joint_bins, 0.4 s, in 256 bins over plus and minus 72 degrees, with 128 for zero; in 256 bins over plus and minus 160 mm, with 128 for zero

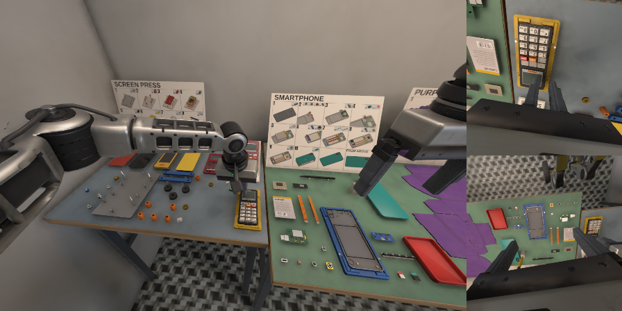R joints 104 73 -70 129 -64 113 -118, 289 -277 250, 0 0 -100, 0 100 0, 110. L joints 92 10 -103 85 91 -70 61, 458 -35 49, 8 -12 -99, 24 97 -10, 19. Torso joints 404. Base. Camera 127 -3 441, 80 -3 -60, -3 -100 0

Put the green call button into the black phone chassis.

128 128 128 128 128 128 128 255 128 130 121 125 116 136 116 45 128 128 128 128
